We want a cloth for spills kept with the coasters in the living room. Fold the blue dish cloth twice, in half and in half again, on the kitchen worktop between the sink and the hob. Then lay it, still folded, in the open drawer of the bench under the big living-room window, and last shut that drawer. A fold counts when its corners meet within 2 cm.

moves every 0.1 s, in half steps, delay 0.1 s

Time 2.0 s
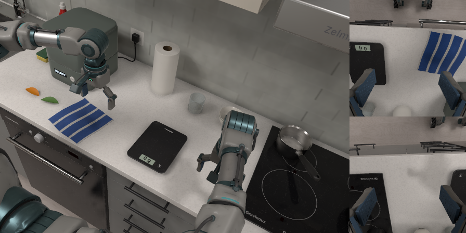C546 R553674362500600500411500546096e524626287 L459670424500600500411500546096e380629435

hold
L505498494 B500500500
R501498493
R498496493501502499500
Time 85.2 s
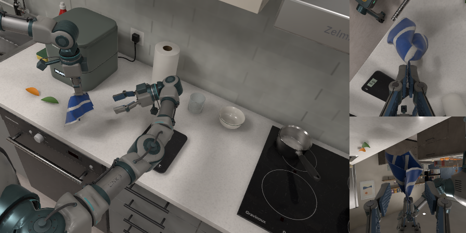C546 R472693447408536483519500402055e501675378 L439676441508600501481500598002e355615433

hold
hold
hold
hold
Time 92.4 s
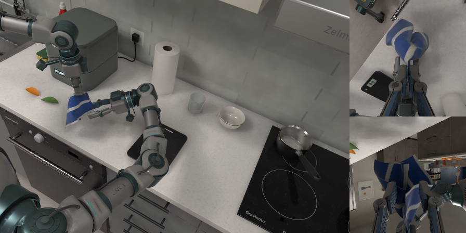C546 R448701442408534482519499402036e506685372 L439676441508600502481500598002e355615433

hold
hold
hold
hold
hold
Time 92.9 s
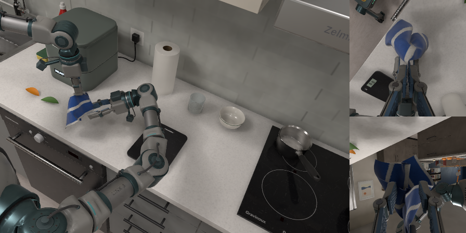C546 R448701442408534482519499402036e506685372 L439676442508600502481500598002e355615433

hold
hold
hold
R497496497500500500464
hold
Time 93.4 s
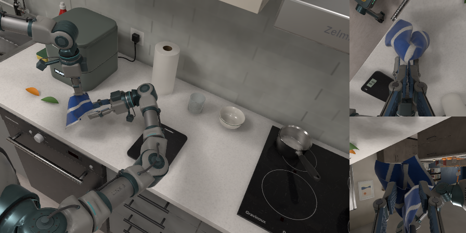C546 R448701442408534482519499402036e506685372 L439676442508600502481500598002e355615433

hold
R500498497
hold
hold
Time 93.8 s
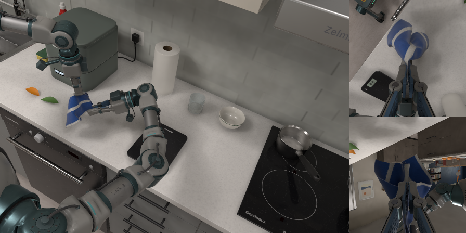C546 R448701442408534482519499402002e506685372 L439676442508600502481500598002e355615433

hold
hold
hold
hold
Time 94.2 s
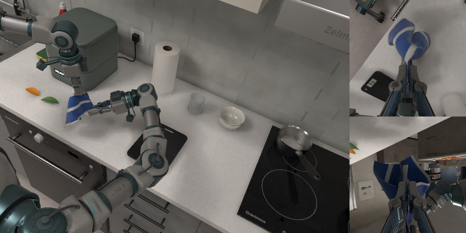C546 R448701442408534482519499402002e506685372 L439676442508600502481500598002e355615433

hold
hold
hold
hold
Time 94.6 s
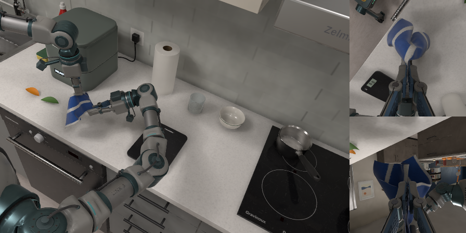C546 R448701442408534482519499402002e506685372 L439676442508600502481500598002e355615433

hold
hold
hold
hold
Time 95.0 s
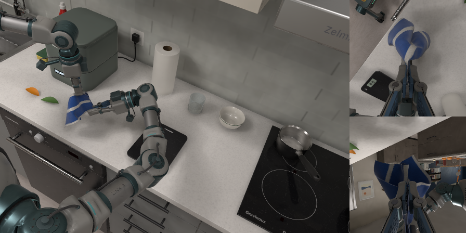C546 R448701442408534482519499402002e506685372 L439676442508600502481500598002e355615433

hold
hold
hold
hold
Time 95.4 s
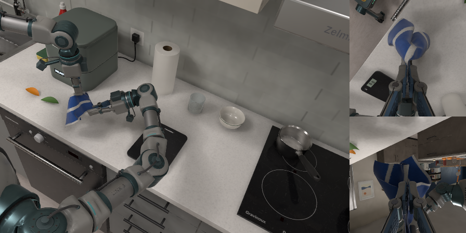C546 R448701442408534482519499402002e506685372 L439676442508600502481500598002e355615433

hold
hold
hold
hold
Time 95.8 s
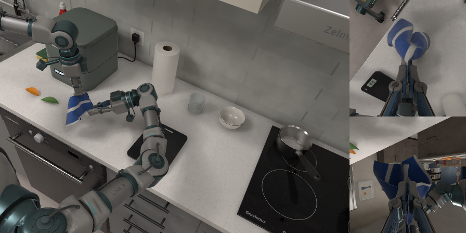C546 R448701442408534482519499402002e506685372 L439676442508600502481500598002e355615433

R506488497503504494500 L499494499501504496500e497500500
R511480497502510489500 L496492499501510493500e487502502
R517474494502514483500 L496490499502514489500e479508508
R520472493502514480500 L496490499501516487500e476512511
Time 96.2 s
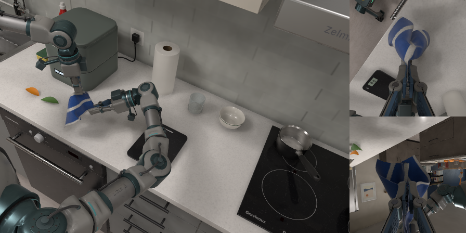C546 R450699442409539487514499401002e510682369 L439675442511599502486500599002e352615433

R521470495502516477500 L494492500499516486500
R520470496500516479500e525458482 L494492500499516486500
R518468495500516479500 L494490500501516484500
R517464494500516476500 L493488502501518484500
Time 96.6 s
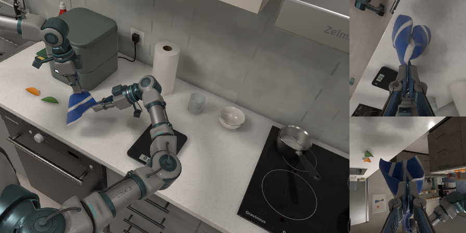C546 R455693442416554498502499400002e516673364 L438674442522598500498500600002e345618435

R515458489499518475500 L494488500499518483500
R511452488497518476500 L494490500498518485500
R509450487496518475500 L493490502496518483500
R509450487494518473500 L494490503498518482500
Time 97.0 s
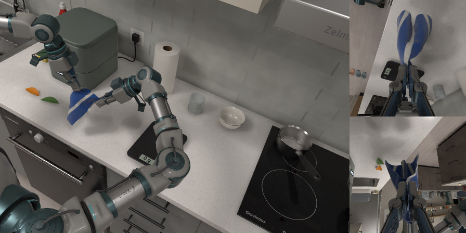C546 R458684440427568508489499401002e520662360 L437672443533594496511500599002e338623437

R509450487497518473500e500438492 L494490503498520482500e486520509
R506450487497518473500e495436493 L493490502498520482500e475526510
R497448489495518476500 L493490502495518482500
R485448492492518479500 L494492503494518483500
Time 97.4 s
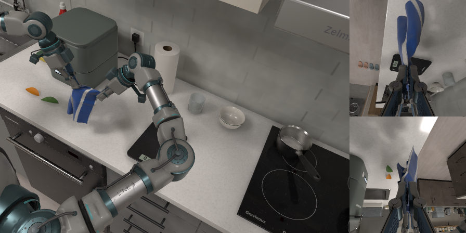C546 R460674437444581514475500403002e519649358 L436670444545589488526500597002e332628439

R480448495492518482500 L496492504494518483500
R480448495492518482500 L494490503494516483500
R480450495492516482500 L496490502494516483500
R481452494494516483500 L496490502494516483500
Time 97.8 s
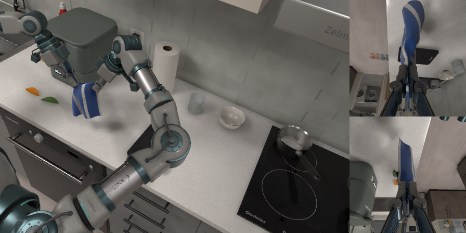C546 R456663437458589516462498408002e513638361 L435669445553582478538501593002e328635441

R484458494495514485500e468452509 L496492502494514486500
R487464494495512487500 L497494500497512489500
R494476495
R500490494501502499500 L500498497499502499500
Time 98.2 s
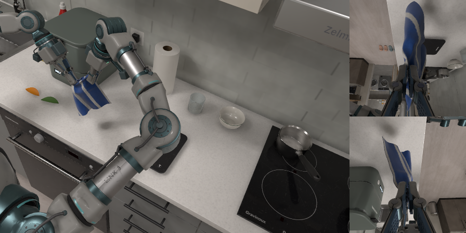C546 R452656436469594515453499412002e508629362 L434668446558575469547499588002e326639442

hold
hold
hold
L498498496501500501500
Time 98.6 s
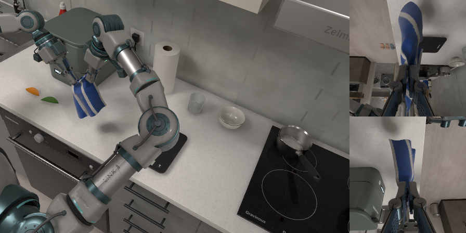C546 R452656436470594516453500412002e508629362 L434668446559575469547500588002e326640443

hold
hold
hold
hold
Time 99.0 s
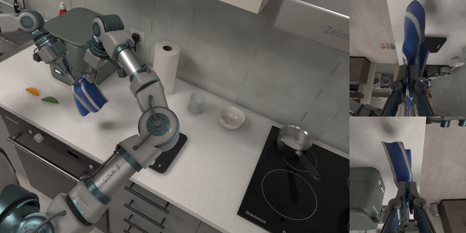C546 R452656436470594516453500412002e508629362 L434668446559575469547500588002e326640442

hold
hold
hold
hold
